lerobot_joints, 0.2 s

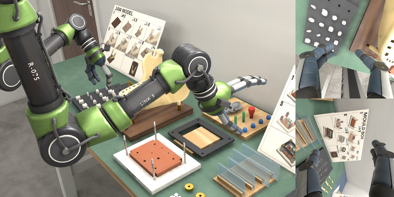R joints 12 -2 115 -3 -91 -5, 586 -334 261, 86 -18 -48, 49 -1 87, 126, tips 0 -75 146, 12 74 147, -12 74 147. L joints 22 -1 103 41 -100 87, 466 299 145, 11 3 -99, 24 -97 0, 52, tips 0 35 145, 12 -34 147, -12 -34 146. Torso joints 827. Base. Camera -93 -938 809, 45 74 -49, 82 -57 -10
{"right_j1.pos": 12.2, "right_j2.pos": -2.0, "right_j3.pos": 114.8, "right_j4.pos": -3.1, "right_j5.pos": -91.4, "right_j6.pos": -4.6, "right_grip.pos": 100, "right_thumb_x.pos": 0.0, "right_thumb_y.pos": -74.9, "right_thumb_z.pos": 145.6, "right_index_x.pos": 11.5, "right_index_y.pos": 73.7, "right_index_z.pos": 146.7, "right_middle_x.pos": -11.5, "right_middle_y.pos": 73.7, "right_middle_z.pos": 146.7, "left_j1.pos": 22.3, "left_j2.pos": -1.5, "left_j3.pos": 103.4, "left_j4.pos": 41.1, "left_j5.pos": -99.6, "left_j6.pos": 87.4, "left_grip.pos": 41, "left_thumb_x.pos": 0.0, "left_thumb_y.pos": 35.0, "left_thumb_z.pos": 145.5, "left_index_x.pos": 11.5, "left_index_y.pos": -34.1, "left_index_z.pos": 146.6, "left_middle_x.pos": -11.5, "left_middle_y.pos": -34.1, "left_middle_z.pos": 146.5, "t1.pos": 827.3, "forward.pos": 0.0, "left.pos": 0.0, "turn_left.pos": 0.0}

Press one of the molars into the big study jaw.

{"right_j1.pos": 12.1, "right_j2.pos": -2.0, "right_j3.pos": 114.8, "right_j4.pos": -3.2, "right_j5.pos": -91.4, "right_j6.pos": -4.6, "right_grip.pos": 100, "right_thumb_x.pos": 0.0, "right_thumb_y.pos": -74.8, "right_thumb_z.pos": 145.6, "right_index_x.pos": 11.5, "right_index_y.pos": 73.6, "right_index_z.pos": 146.8, "right_middle_x.pos": -11.5, "right_middle_y.pos": 73.6, "right_middle_z.pos": 146.8, "left_j1.pos": 26.6, "left_j2.pos": -0.7, "left_j3.pos": 96.8, "left_j4.pos": 40.2, "left_j5.pos": -98.9, "left_j6.pos": 86.5, "left_grip.pos": 25, "left_thumb_x.pos": 0.0, "left_thumb_y.pos": 23.0, "left_thumb_z.pos": 145.5, "left_index_x.pos": 11.5, "left_index_y.pos": -22.2, "left_index_z.pos": 146.6, "left_middle_x.pos": -11.5, "left_middle_y.pos": -22.2, "left_middle_z.pos": 146.5, "t1.pos": 827.3, "forward.pos": -0.1, "left.pos": 0.2, "turn_left.pos": 0.0}
